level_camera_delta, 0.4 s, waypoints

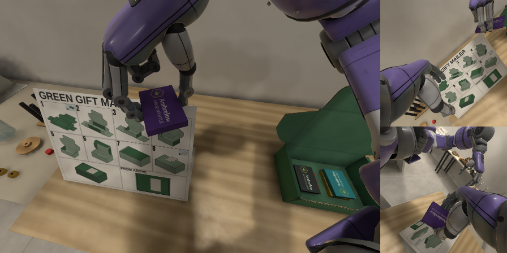R -44 139 149, 0 100 0, -94 0 -34, 50, tips 15 13 124, 24 78 125, 7 78 125, -10 42 56. L -321 132 102, 0 100 0, -34 0 -94, 69, tips 15 -5 125, 24 -89 125, 6 -89 125, -10 -40 66. Base. Head -20 52. Camera 1264, 0 79 62, 100 0 0

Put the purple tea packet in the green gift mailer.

R502500500500500500485t501523496i499488498m500489497r500500500 L502499500500500500499t500500500m500500500r500500499 B475444445
